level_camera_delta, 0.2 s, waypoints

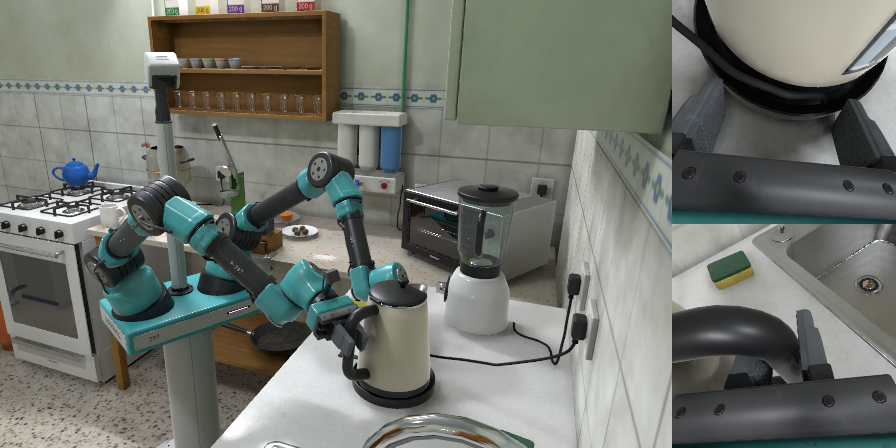R 39 513 843, 54 32 -78, -81 -4 -58, 24. L 138 642 1027, -3 57 -82, -100 1 4, 94. Camera 667, 0 31 95, 100 -1 0

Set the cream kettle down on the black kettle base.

R500496501503498495476 L500500500500502500500
